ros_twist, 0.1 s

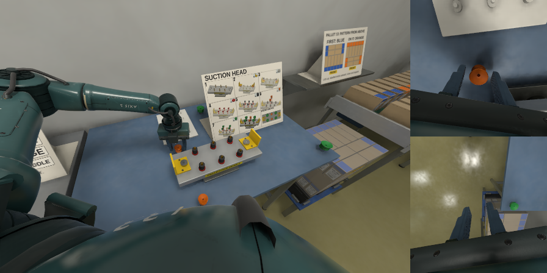R 391 -401 1162, 0 0 -100, 64 77 0, 29. L 436 229 887, 0 0 -100, 30 -95 0, 48. Base. Head 15 46. Camera 107 21 1340, 67 18 -72, 26 -97 0

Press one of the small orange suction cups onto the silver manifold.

right_twist: {linear: {x: 0.000, y: 0.000, z: 0.000}, angular: {x: 0.00, y: 0.00, z: 0.00}}
right_gripper: {position: 0.029}
left_twist: {linear: {x: 0.000, y: 0.000, z: 0.000}, angular: {x: 0.00, y: 0.00, z: 0.00}}
left_gripper: {position: 0.048}
cmd_vel: {linear: {x: 0.000, y: 0.000}, angular: {z: 0.00}}
head: {pan: 0.00, tilt: 0.00}
